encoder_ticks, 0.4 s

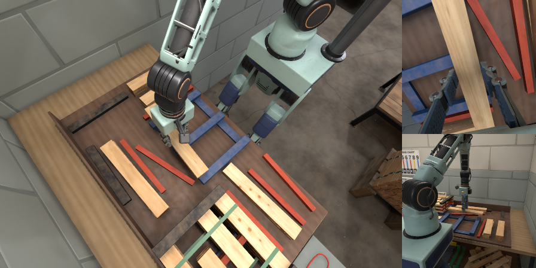R joints 23 40 28 101 -25 46 -68, 528 -20 928, -1 -1 -100, 100 -8 -1, 44. Torso joints 404. Base. Camera 686 197 1535, -34 -25 -91, -73 68 8
2310,2504,2364,3201,1760,2567,1274,44,404,0,0,2048

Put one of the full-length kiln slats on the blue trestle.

2289,2523,2366,3214,1739,2539,1265,35,404,0,0,2048
